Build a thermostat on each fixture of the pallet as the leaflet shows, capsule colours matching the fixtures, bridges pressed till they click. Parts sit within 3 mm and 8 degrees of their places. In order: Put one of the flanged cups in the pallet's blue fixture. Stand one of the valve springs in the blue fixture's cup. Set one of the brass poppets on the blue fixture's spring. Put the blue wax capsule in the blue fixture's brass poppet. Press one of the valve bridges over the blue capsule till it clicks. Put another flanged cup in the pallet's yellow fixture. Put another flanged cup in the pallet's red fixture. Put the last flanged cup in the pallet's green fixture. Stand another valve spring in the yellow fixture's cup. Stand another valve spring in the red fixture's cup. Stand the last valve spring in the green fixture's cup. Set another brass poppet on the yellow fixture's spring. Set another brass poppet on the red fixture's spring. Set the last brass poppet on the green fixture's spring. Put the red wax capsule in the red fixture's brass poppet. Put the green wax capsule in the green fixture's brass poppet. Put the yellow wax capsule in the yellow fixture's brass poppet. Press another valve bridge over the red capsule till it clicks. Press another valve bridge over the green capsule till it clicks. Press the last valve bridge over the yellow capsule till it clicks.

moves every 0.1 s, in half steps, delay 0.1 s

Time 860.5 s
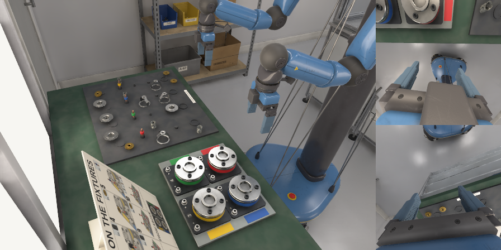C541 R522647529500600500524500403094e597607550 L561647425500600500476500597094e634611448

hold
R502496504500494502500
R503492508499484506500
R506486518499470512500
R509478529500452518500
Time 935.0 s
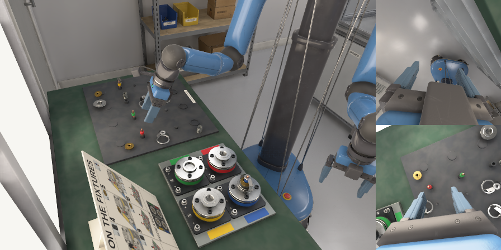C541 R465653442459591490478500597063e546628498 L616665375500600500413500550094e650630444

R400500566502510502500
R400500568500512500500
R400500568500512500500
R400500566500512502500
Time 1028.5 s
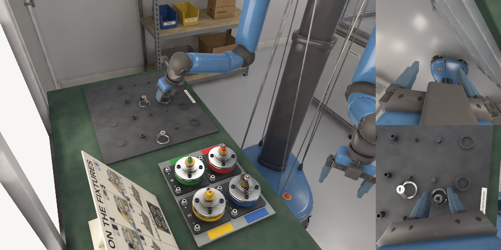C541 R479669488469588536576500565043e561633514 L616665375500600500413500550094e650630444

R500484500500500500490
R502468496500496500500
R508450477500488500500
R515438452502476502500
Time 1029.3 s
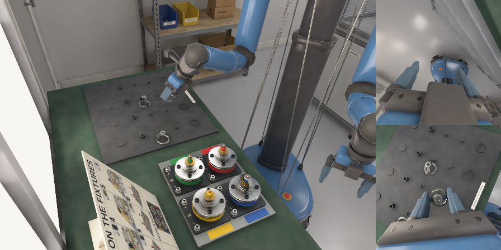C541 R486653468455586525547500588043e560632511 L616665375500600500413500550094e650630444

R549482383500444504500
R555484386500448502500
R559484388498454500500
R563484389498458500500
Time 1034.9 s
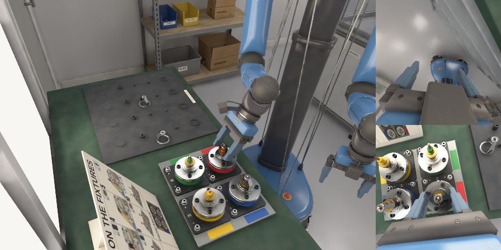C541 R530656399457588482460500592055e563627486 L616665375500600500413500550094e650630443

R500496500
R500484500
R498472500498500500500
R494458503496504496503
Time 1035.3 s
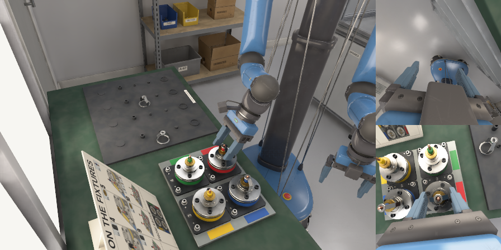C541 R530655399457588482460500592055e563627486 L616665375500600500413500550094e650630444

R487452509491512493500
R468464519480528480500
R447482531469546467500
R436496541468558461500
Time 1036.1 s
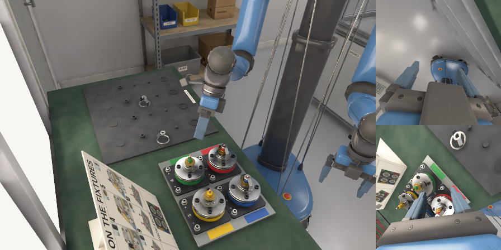C541 R511646411480594473524532592058e554628491 L616665375500600500413500550094e650630444

R430522543500570462500
R430524545505572465500
R430524543509572469500
R436526541512566475500
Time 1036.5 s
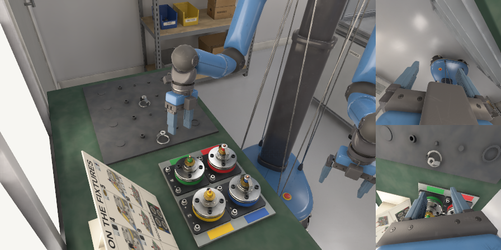C541 R495652420496597477576518563058e544626490 L616665375500600500413500550094e650630444

R445526534512558483500
R464522522509538491500
R483516512506518495500
R494510505
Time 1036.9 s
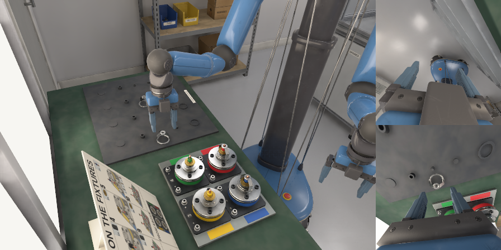C541 R483657427503599485597501526058e537623489 L616665375500600500413500550094e650630444

R500504500
hold
hold
hold
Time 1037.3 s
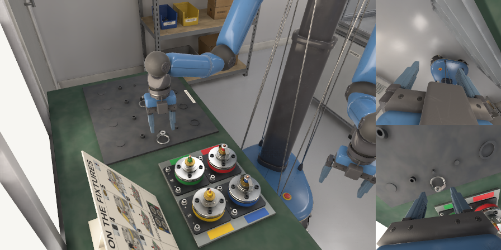C541 R483659428503599487597500524058e536623489 L616665375500600500413500550094e650630444

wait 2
R500504502500506500500
R500510504500510500500
R500520504500508500500
R500530502
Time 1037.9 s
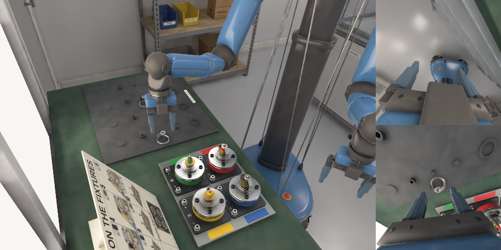C541 R483660428503599486598500520058e537623489 L616665375500600500413500550094e650630444

R500536500
R500534500
R500528500
R500518500500500500460
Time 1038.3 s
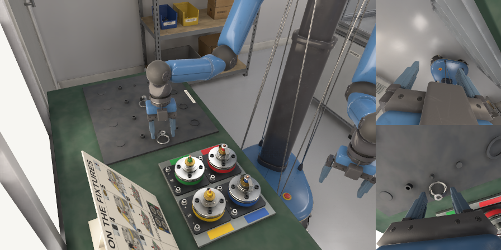C541 R483667428503599487598500518058e538624490 L616665375500600500413500550094e650630444

R500508500500500500460
R500502500500500500460
hold
R500500500500500500460
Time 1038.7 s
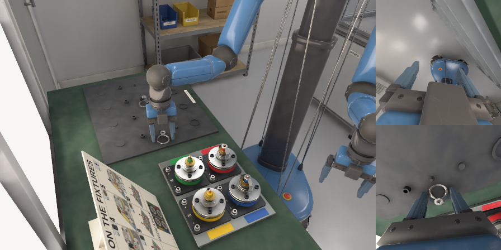C541 R483670428503599487598500518049e538624491 L616665375500600500413500550094e650630444

R500500500500500500490
R500496500500500500490
R500486500500500500490
R502470498500502500500
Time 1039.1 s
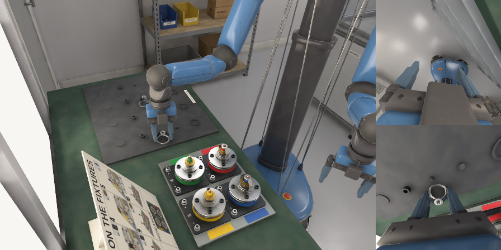C541 R483670428503599487598500518043e538624491 L616665375500600500413500550094e650630444

R507444489500510500500
R514426477500524500500
R525432453500546500500
R538444434500564500500
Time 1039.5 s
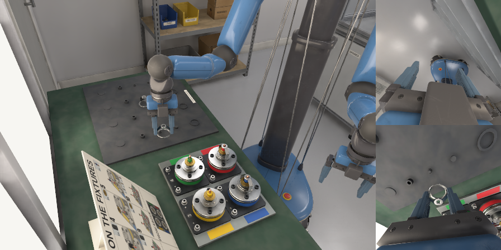C541 R484659425501599486600500509043e537623488 L616665375500600500413500550094e650630444

R542452421500574500500
R544456417500578500500
R546462415500580500500
R546468417498582500500
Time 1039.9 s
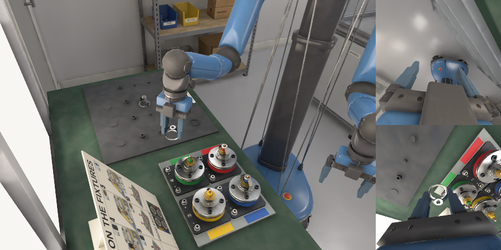C541 R493647409493599488590501456043e539619477 L616665375500600500413500550094e650630444

R541478424498576500500
R536490434498566500500
R526498455498544500500
R514502477500526500500
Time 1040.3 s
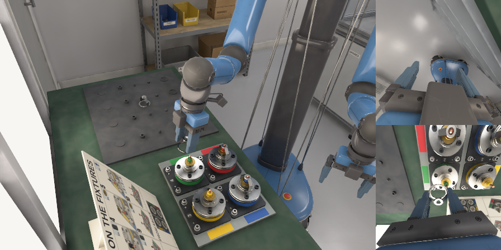C541 R503643392488599493551501414043e542611464 L616665375500600500413500550094e650630444

R505504489
hold
R500500500498500500500
hold
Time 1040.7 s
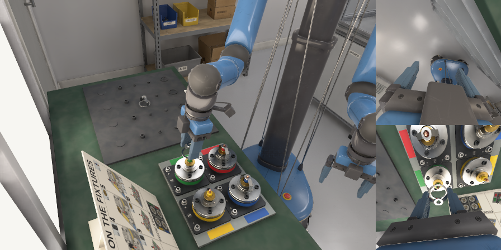C541 R505644388487599495541501409043e542609461 L616665375500600500413500550094e650630444

hold
hold
hold
R502506502500502500500
R502514502500504500500
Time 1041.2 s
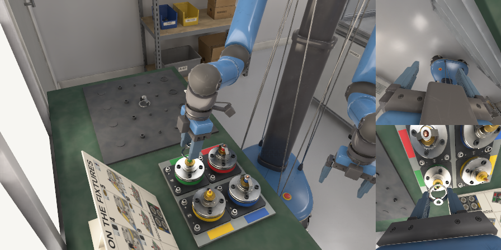C541 R505644388487599494541500409043e542609462 L616665375500600500413500550094e650630444

R500522500
R500526500
R500528502
R500526502
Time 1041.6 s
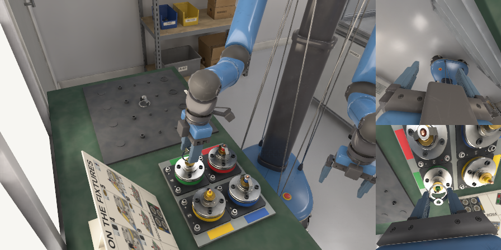C541 R505648388487599495539500408043e543610462 L616665375500600500413500550094e650630444

R500526500
R502526500
R500522500
R500516500
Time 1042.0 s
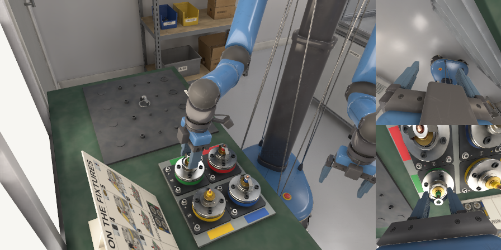C541 R505654388487599495539500408043e543611464 L616665375500600500413500550094e650630444

R500508500
hold
hold
R500508502
R500512502
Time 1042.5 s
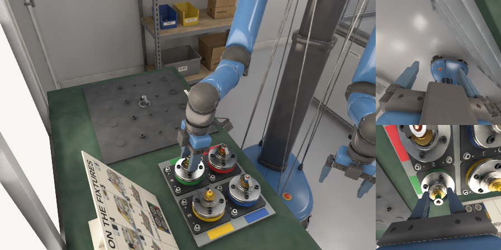C541 R505656388487599494539500408043e544612464 L616665375500600500413500550094e650630444

R500518500
R500524500
R500528500
R500532502
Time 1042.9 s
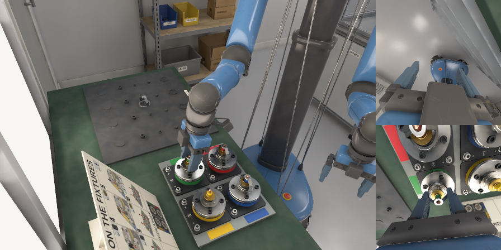C541 R505657388486599494539500408043e543611464 L616665376500600500413500550094e650630444

R500532500
hold
hold
R500526500
R500520502
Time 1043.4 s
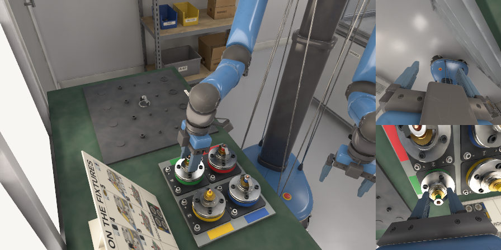C541 R505657388486599494539500408043e543612464 L616665376500600500413500550094e650630444

R502512502
R504506502
R504504502
R502502502502500498512
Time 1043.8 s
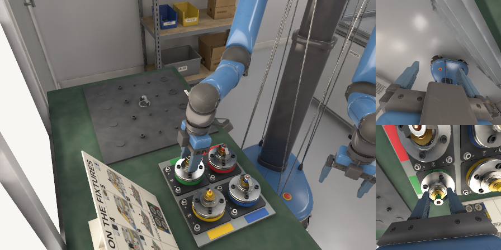C541 R505657388486599494539500408043e544612464 L616665375500600500413500550094e650630444

hold
R502502500
hold
R500498500
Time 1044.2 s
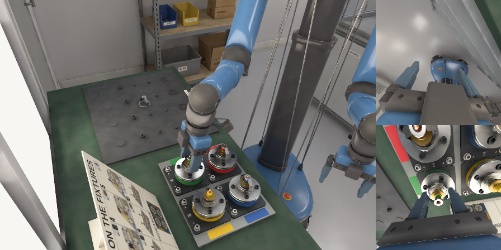C541 R505657388487599495539501408055e544612464 L616665375500600500413500550094e650630443

R500484502
R500466502498500500476
R496444504498502500500
R489430515500504502500
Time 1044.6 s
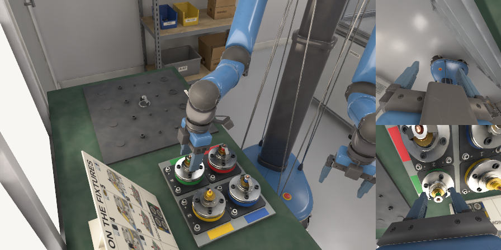C541 R505653388487599494539500408055e543612464 L616665375500600500413500550094e650630444

R471444535499508506500
R453468557499512508500
R440488582497518510500
R430498600497522512500
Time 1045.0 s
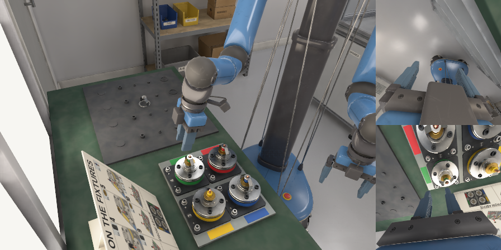C541 R499642396483598494533500406031e542613466 L616665375500600500413500550094e650630444

R426506608497526512500
R428510608499530510500
R435514611501532510500
R439516613501536510500
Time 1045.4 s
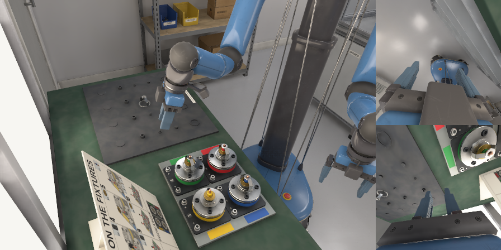C541 R483642419474596496514500401031e540620480 L616665375500600500413500550094e650630444

R443518614501540506500
R447520618500546504500
R454520619502552504500
R458520621502556504500
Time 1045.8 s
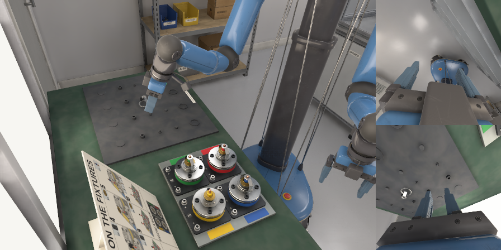C541 R470646444469595505483500401031e540625492 L616665375500600500413500550094e650630444

R464520622500562502500
R468520620500564500500
R474524601502554500500
R480526578502542500500
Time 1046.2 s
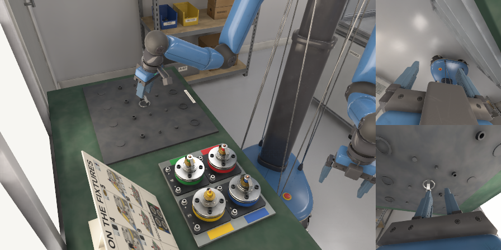C541 R461651471474595519441499419031e539627500 L616665375500600500413500550094e650630444

R488526545502526500500
R496522517500512500500
R500514504
R500504500
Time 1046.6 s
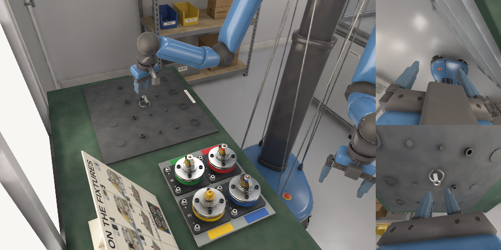C541 R458657483479595524425500434031e538627503 L616665375500600500413500550094e650630444

hold
R500500500
hold
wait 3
R502504498500498500500
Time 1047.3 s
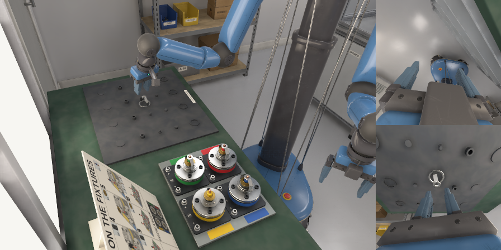C541 R458657483479595524425500434031e538627503 L616665375500600500413500550094e650630444

R502510496500496500500
R502520498
R500526500
R500522500
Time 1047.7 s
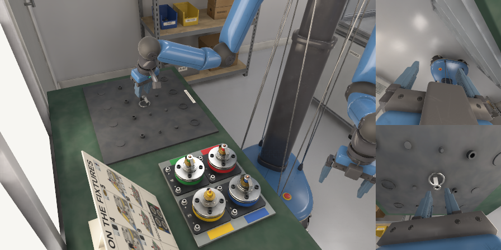C541 R459661482478595524426500433031e539628504 L616665375500600500413500550094e650630444

R500514500500500502469
hold
hold
hold
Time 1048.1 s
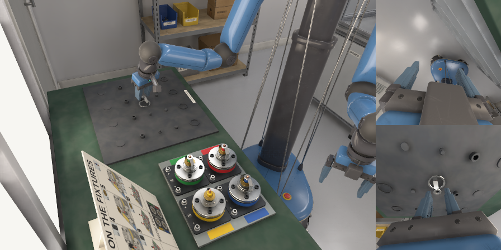C541 R459663482478594524426500433031e540628504 L616665375500600500413500550094e650630444

hold
hold
R500498500
R500486500
R502470496500496500500
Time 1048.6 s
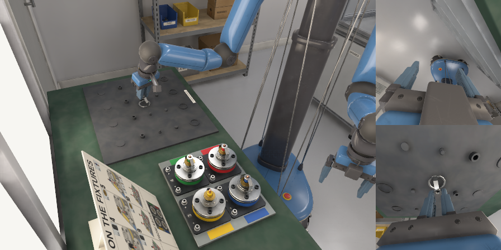C541 R459663482478594524426500433018e540628504 L616665375500600500413500550094e650630444

R508452477502484500500
R516438454502470502500
R523444425502450502500
R530458400502434502500
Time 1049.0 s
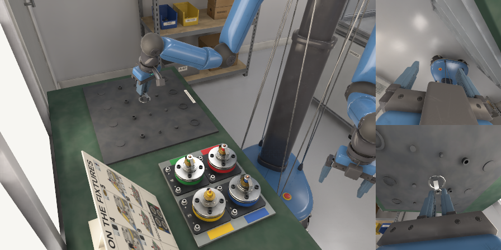C541 R460653477474594522435500424018e540627502 L616665375500600500413500550094e650630444

R535470388502426504500
R537480384500424504500
R539482386500426504500
R541482385498426502500
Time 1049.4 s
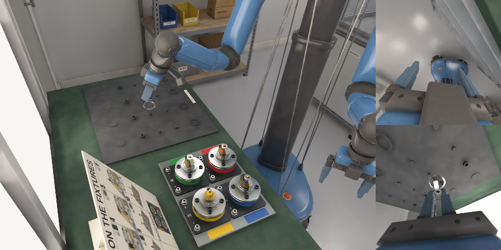C541 R468646453464593506484501401018e543627497 L616665375500600500413500550094e650630444

R545482387498430502500
R547482387498434502500
R549482389498436500500
R549482389498438500500
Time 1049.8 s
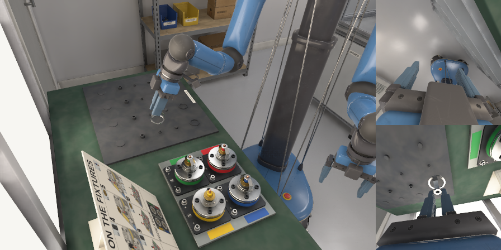C541 R478642428464592486538501407018e544626490 L616665375500600500413500550094e650630444

R553484390500440500500
R556484392500440498500
R558486394500438498500
R560488396500436498500
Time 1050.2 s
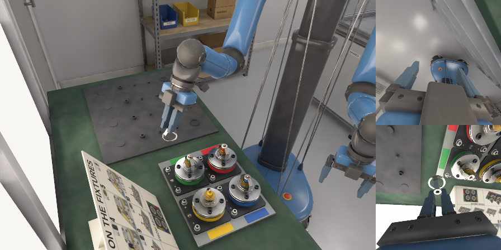C541 R490638403474592471576501435018e543621480 L616665375500600500413500550094e650630444

R562490395502432498500
R564492395504428498500
R566494397504426498500
R564496399504426500500
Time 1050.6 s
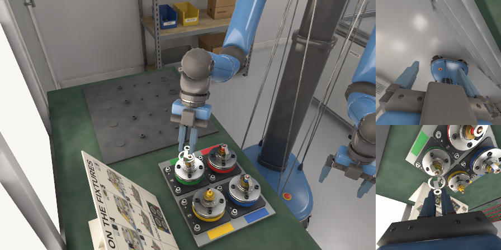C541 R504636379493593465598501482018e541613466 L616665375500600500413500550094e650630444

R556498414504434500500
R546500433504448500500
R530502457502466500500
R514502479500482500500
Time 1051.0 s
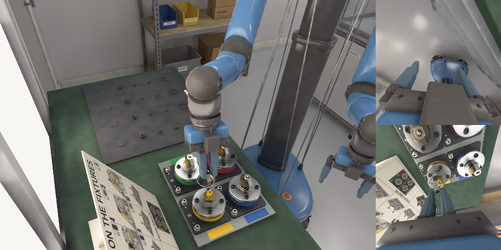C541 R517636360510595469595500532018e540598451 L616666375500600500413500550094e650630444

R505502491498492500500
R500502498500498500500
R498502500
hold
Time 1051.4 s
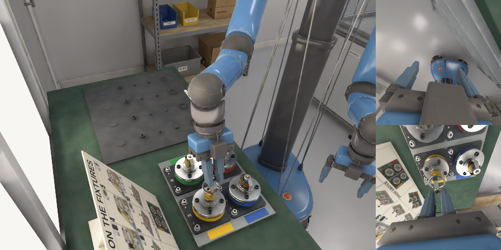C541 R520637357513595470591500540018e540594448 L616665375500600500413500550094e650630444

R500500500
hold
hold
R500506500500498500500
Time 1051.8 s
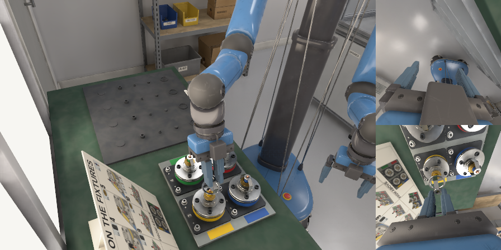C541 R520637357513595470592500540018e540594448 L616665375500600500413500550094e650630444

R498514500500496500500
R498520500
R500524502
R500526502
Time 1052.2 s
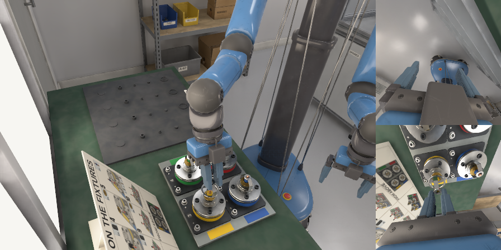C541 R519641357513595471591500542018e540594448 L616665375500600500413500550094e650630444

R500528502
R500528500
R500526500
R500522500
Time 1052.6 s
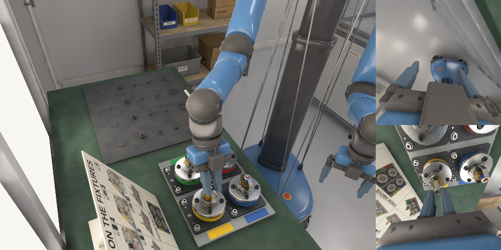C541 R519647357513595471591500542018e540595449 L616665375500600500413500550094e650630444

R500516502
R500508502
hold
hold
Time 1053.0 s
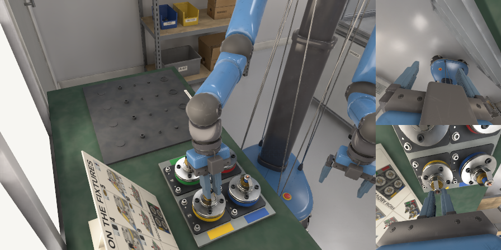C541 R519650357513595470591500542018e540595449 L616665375500600500413500550094e650630444

R500504500
hold
hold
R500500500
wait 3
R500500500500500500510
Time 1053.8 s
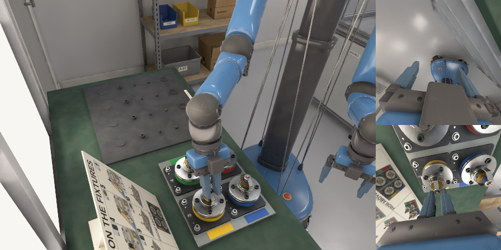C541 R519650357513595471591500542018e540595449 L616665375500600500413500550094e650630444

R500500500500500500507
hold
hold
hold
R500496500
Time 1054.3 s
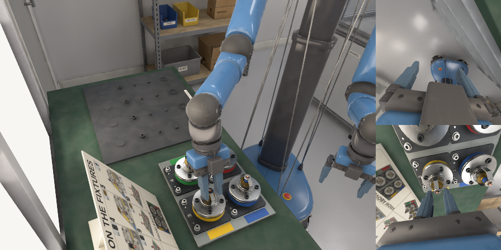C541 R519650357513595471591500542026e540595449 L616665375500600500413500550094e650630444

R502494500
R502490500
R502488500
hold
